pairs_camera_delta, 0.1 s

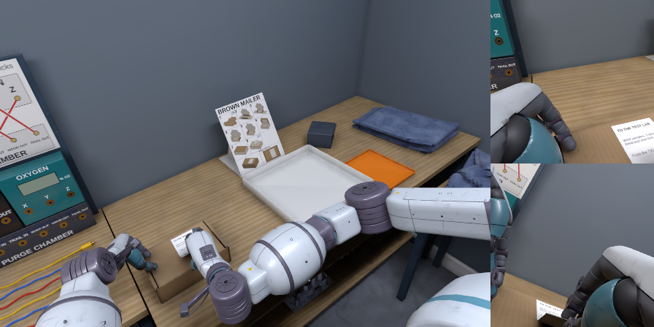R -147 252 903, -28 30 91, -28 -93 22, 0, tips 21 52 153, 29 67 154, 6 72 153. L -278 277 902, 45 53 72, 57 45 -69, 15, tips 23 -33 152, 23 -84 154, 9 -54 91. Base. Camera 808, -9 -81 -57

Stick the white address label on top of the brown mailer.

R: position x=-2 y=-1 z=+2 rotation rx=-0.1 ry=+0.1 rz=-0.1 thumb thumb_x=+0 thumb_y=+0 thumb_z=+0 middle middle_x=-1 middle_y=-1 middle_z=+0 | L: position x=+1 y=+8 z=+5 rotation rx=-0.8 ry=+0.4 rz=-0.2 grip=+5 thumb thumb_x=-2 thumb_y=+4 thumb_z=+1 index index_x=-1 index_y=-3 index_z=+1 middle middle_x=+0 middle_y=+0 middle_z=+0 | base forward=+0 left=+0 turn_left=+0.0
